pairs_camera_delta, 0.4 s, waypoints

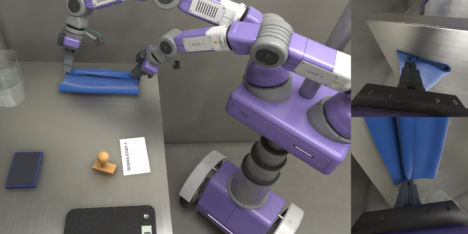R -384 -174 1075, -34 84 42, 16 50 -85, 4. L -144 -156 1093, -60 31 74, -13 87 -47, 4. Camera 762, 11 -66 -75

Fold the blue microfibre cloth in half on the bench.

R: position x=+0 y=-2 z=-2 grip=+40 | L: position x=+0 y=-2 z=-2 rotation rx=-0.1 ry=+0.3 rz=+0.4 grip=+37
